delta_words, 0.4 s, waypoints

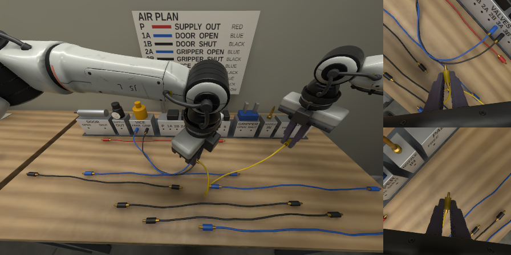R 339 332 304, 15 99 9, 57 -1 -82, 14. L 8 333 236, -6 98 21, 62 -13 78, 14. Base. Head 0 41. Camera 455, 0 66 75, 100 0 0

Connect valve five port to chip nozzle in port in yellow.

R right 10 down 10 away 35 ccw 25 close 14 L right 72 down 8 away 63 tipaway 4 cw 25 tipright 5 close 14 B500500500
